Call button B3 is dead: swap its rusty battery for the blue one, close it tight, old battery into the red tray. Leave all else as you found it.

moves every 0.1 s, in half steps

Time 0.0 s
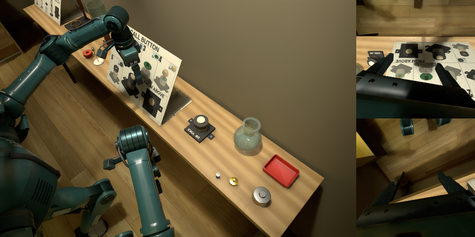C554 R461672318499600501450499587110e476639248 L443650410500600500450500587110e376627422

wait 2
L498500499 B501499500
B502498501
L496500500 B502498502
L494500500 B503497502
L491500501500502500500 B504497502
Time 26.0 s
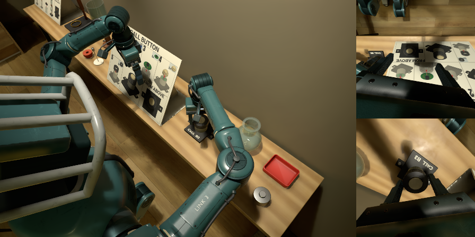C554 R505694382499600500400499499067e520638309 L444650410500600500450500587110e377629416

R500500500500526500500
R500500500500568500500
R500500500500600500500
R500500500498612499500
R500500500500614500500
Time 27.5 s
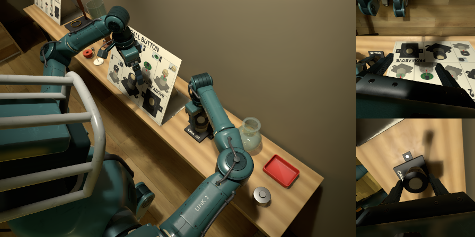C554 R504694382500600500589499545067e520639309 L444650410500600500450500587110e377629416

R500500500500614500500
R500500500500614500500
R500500500500614500500
R500500500500614500500
R500500500500614500500
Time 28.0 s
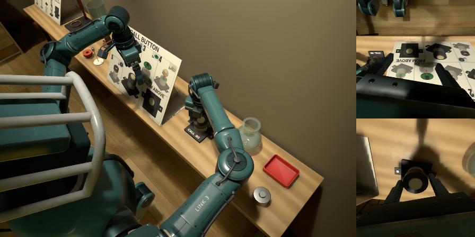C554 R504694383500600500585500447067e520640309 L444650410500600500450500587110e377629416

R500500500500614500500
R500500500500614500500
R500500500500612500500
R500500500498614499500
R500500500498614499500
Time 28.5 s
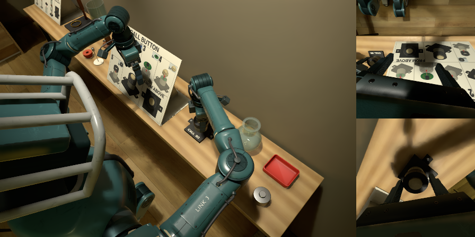C554 R505694383500600499498499400067e520640309 L444650410500600500450500587110e377629416

R500500500500614500500
R500500500500614500500
R500500500500612500500
R500500500500588500500
R500500500500546500500
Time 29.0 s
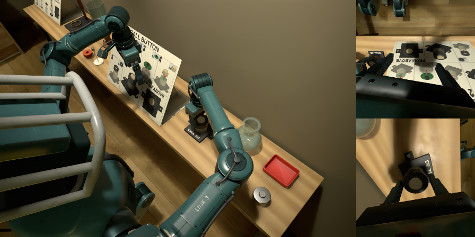C554 R505694382500600499417499445067e520640309 L444650410500600500450500587110e377629416

hold
hold
hold
R500500500500500500481
hold
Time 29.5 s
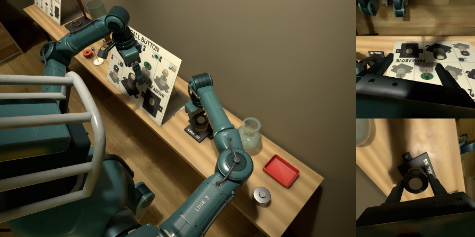C554 R505694382499600499413499450059e520640309 L444650410500600500450500587110e377629417

hold
hold
R500500500500474500500
R500500500500430500500
R500498500500400500500
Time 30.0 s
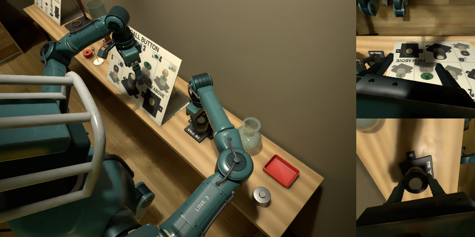C554 R505694383500600499434499425058e520640309 L444650410500600500450500587110e377629417

R500498500500390500500
R500498500500386500500
R500498500500384500500
R500498500500386500500
R500498500500386500500
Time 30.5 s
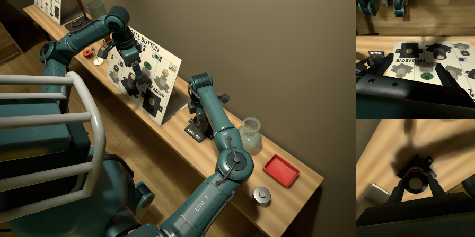C554 R504694383501600499530499404058e520639309 L444650410500600500450500587110e377629416

R500498500500386500500
R500498500500388500500
R502496501500386500500
R502496501500386500500
R502496501500386500500
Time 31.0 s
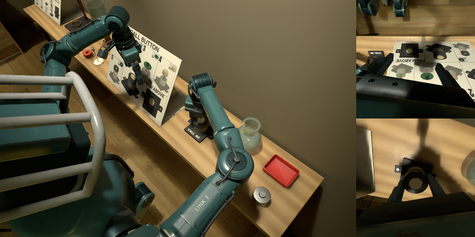C554 R504694382501600500597499476058e520639309 L444650410500600500450500587110e377629416

R503496499500388500500
R503496499500386500500
R500496500500386500500
R500496500500386500500
R500496500500386500500
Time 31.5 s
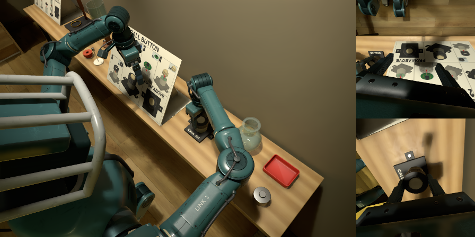C554 R504694382500600501571499571058e520639309 L444650410500600500450500587110e377629417

R500496500500386500500
R500496500500386500500
R500496500500386500500
R498496499500386500500
R498496499500386500500
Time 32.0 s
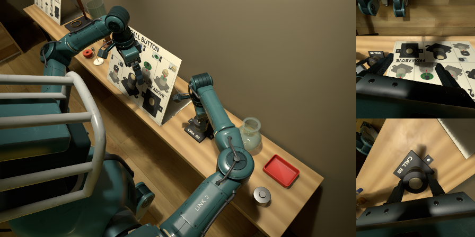C554 R504693382499600501476499597058e520638309 L444650410500600500450500587110e377629416

R500494500500386500500
R500494500500384500500
R500494500500386500500
R500494500500388500500
R500494500500386500500
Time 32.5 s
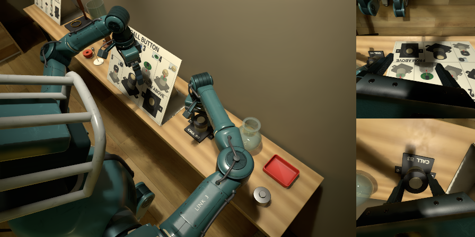C554 R505693382499600500404499529058e520638309 L444650410500600500450500587110e377629417

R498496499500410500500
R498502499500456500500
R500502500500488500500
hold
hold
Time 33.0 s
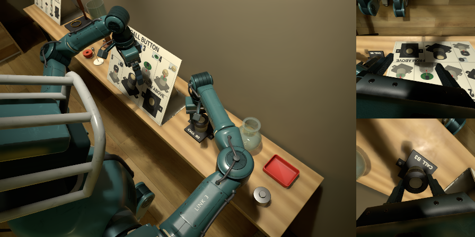C554 R505693382499600500400499500058e520638309 L444650410500600500450500587110e377629416

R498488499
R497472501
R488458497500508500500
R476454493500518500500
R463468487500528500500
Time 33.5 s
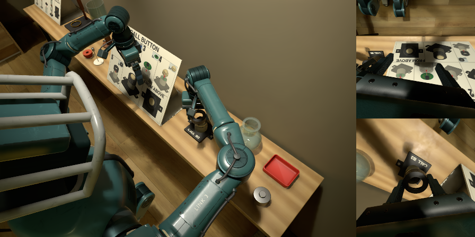C554 R501684381499600500400499508059e520634309 L444650410500600500450500587110e377629416

R454488484500534500500
R446500481500538500500
R446502481500538500500
R449502481499538502500
R450502479499538502500
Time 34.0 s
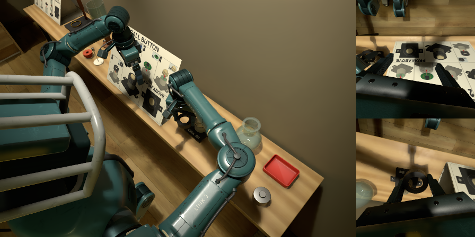C554 R488684376499600500409499541058e520633309 L444650410500600500450500587110e377629416

R450514479500538500500
R452532483500534500500
R470562489499522502500
R487582494499510502500
R497580498
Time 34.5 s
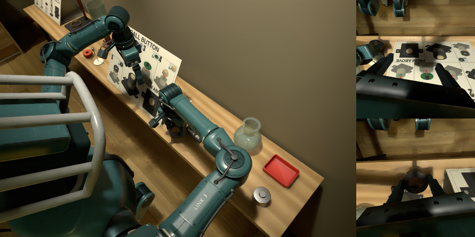C554 R479698372499600500419499559058e519639310 L444650410500600500450500587110e377629416

R500560500
R502538501
R502524501
hold
R501504498
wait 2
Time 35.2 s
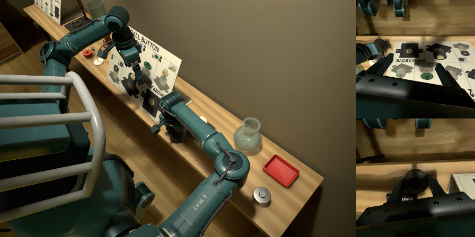C554 R480705373499600500419499559058e519643310 L444650410500600500450500587110e377629416

R500500500
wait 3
R500500500500500500514
R500500500500500500511
hold
hold
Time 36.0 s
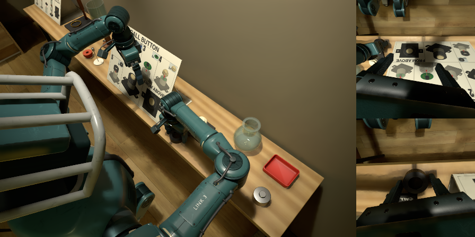C554 R480705373499600500419499559069e519643310 L444650410500600500450500587110e377629416

R500492500
R500470500
R503440499
R506412501500502500500
R523406509500506500475
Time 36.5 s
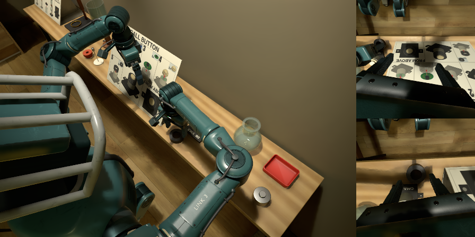C554 R480691373499600500420499560068e519638309 L444650410500600500450500587110e377629417

R558432524500512500500
R590466533500518500500
R604486537500520500500
R593498533500518500500
R562514521501512498500
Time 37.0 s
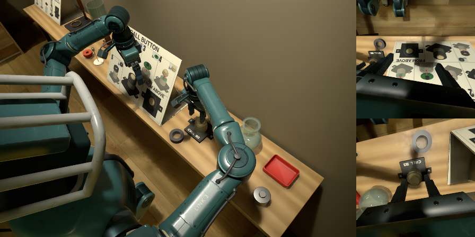C554 R502684381499600500430499571044e520633308 L444650410500600500450500587110e377629417

R533522511501506498500
hold
R503504502
hold
hold
R496510500
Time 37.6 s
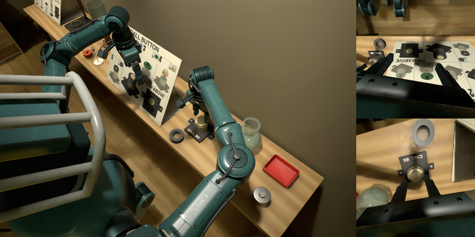C554 R505686382499600501431499572044e520634309 L444650410500600500450500587110e377629416

R496520500
R497524498
R498520499
R500512500
hold
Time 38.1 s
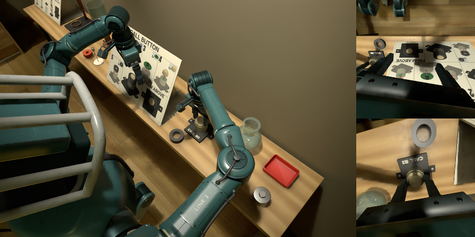C554 R504691382499600501431499572044e520636309 L444650410500600500450500587110e377629416

hold
R500500500500500500480
hold
hold
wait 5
R500498500
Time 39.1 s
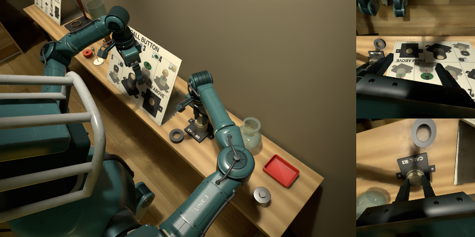C554 R504691382499600501431499572030e520636309 L444650410500600500450500587110e377629416

R500490500500500500492
R498478496
R491466480
R483462459
R470474433
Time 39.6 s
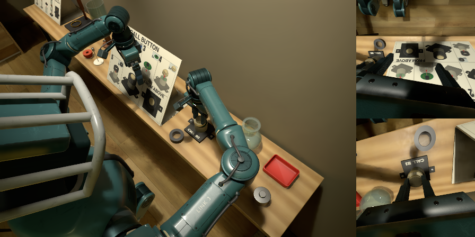C554 R502685378500600501431499572030e523633306 L444650410500600500450500587110e377629416

R461494418
R460516415497500501500
R465534427
R478558452
R491574476
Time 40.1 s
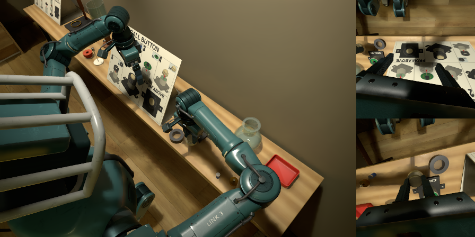C554 R494690359500600501431499572030e531636295 L444650410500600500450500587110e377629416

R498568492
R499548497
R500528500
R500520500
hold
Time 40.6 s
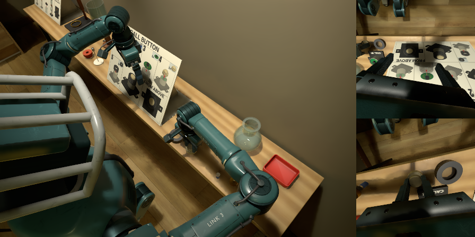C554 R494702358499600500431500572030e532642294 L444650410500600500450500587110e377629416

R497504501
R498504499
hold
R500500500
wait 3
R500500500500500500515
R500500500500500500511
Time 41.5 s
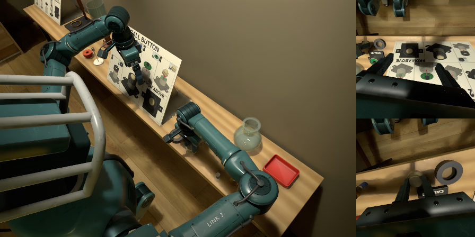C554 R494702358499600500431499572035e532642294 L444650410500600500450500587110e377629416

hold
hold
R500498500
R500482500
R500458500500500500479
R504428509
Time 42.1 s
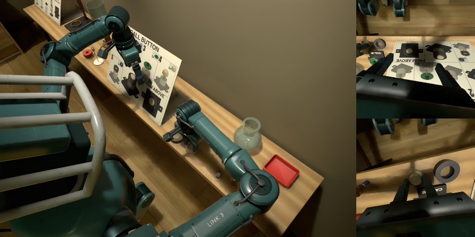C554 R493698358499600500431499572032e532640294 L444650410500600500450500587110e377629417

R511410521
R524426549
R537462581
R544496594
R541514590
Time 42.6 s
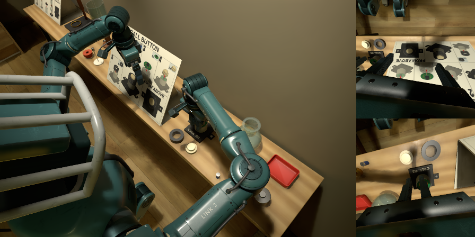C554 R500684373499600500431499572020e525633303 L444650410500600500450500587110e377629416

R530528563
R516536531
R508530510
hold
hold
